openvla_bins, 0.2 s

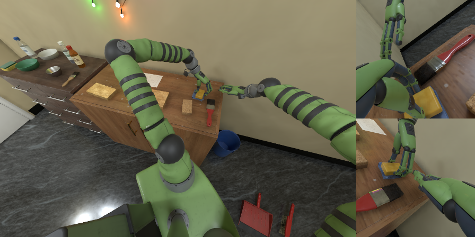R 318 -88 722, -1 54 84, -27 -81 51, 31, tips 63 122 85, 27 162 112, 4 173 119. L 153 -180 823, 3 58 82, -93 -29 23, 51, tips 15 -8 146, 24 -73 144, 6 -74 144. Camera 1411, 0 -57 -82

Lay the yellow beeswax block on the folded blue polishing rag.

128 128 128 128 128 128 66 128 128 128 128 128 128 128 128 128 129 131 132 128 128 128 77 127 135 128 129 123 130 128 125 129
